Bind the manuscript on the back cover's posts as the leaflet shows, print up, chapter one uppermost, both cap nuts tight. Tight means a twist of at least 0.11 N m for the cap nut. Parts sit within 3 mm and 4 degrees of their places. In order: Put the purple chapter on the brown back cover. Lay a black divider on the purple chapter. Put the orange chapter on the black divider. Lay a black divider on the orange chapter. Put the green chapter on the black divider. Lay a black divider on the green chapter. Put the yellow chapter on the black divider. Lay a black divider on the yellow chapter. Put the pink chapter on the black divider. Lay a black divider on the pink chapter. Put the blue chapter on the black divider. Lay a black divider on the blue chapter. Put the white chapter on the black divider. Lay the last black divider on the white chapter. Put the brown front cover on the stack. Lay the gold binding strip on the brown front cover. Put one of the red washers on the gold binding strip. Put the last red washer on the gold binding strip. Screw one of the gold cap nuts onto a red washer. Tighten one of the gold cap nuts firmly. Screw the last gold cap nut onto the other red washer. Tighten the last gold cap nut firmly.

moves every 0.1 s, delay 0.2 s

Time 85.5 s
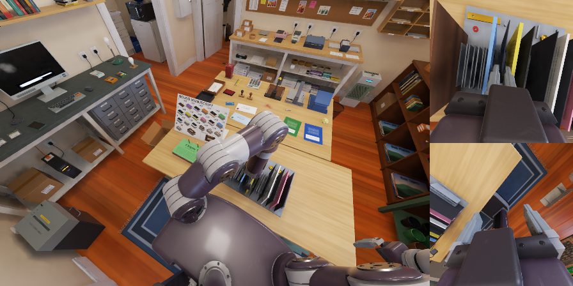C554 R631652242500600500540500408094e590538237 L558691347527587542584500446012e537574318 E533554

hold
hold
hold
hold
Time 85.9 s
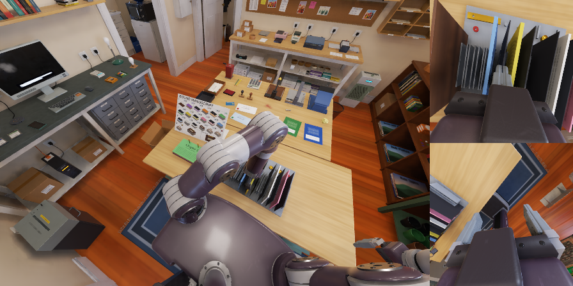C553 R631651242500600500540500408094e591538237 L558692348527587542584500446001e537574319 E533554

L500487499
L500471499
L500453500
L500442500
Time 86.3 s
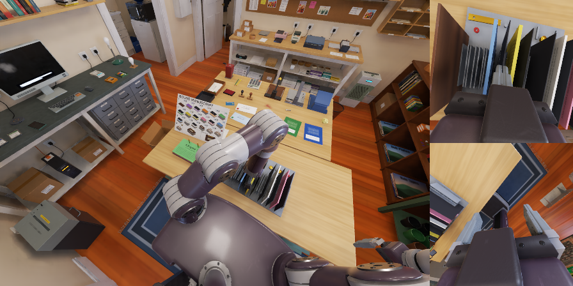C554 R631652242500600500540500408094e590538237 L558687347526587542584501446001e536572318 E533554

L501437502501500498500
L501439509502499496500
L496451528505497495500
L488464548509495495500
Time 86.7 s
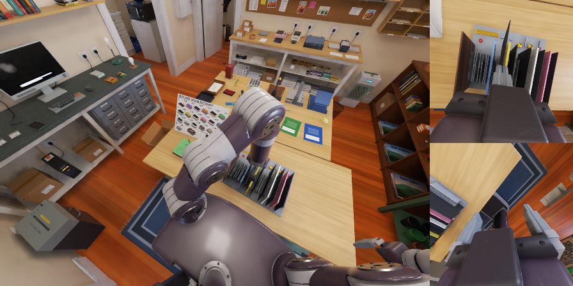C553 R631652242500600500540500408094e591538237 L558662348528586543584500446001e524551311 E533554

L477478558513497499500
L468486560515500503500
L463490559517505507500
L460491556520509510500
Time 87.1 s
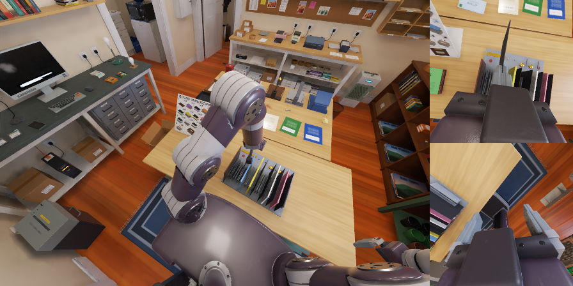C553 R631651242500600500540500408094e591538237 L552648369529577556586504449001e512543313 E533554

L455493552522513512500
L452496547522517514500
L450502538522521515500
L451507527522525514500
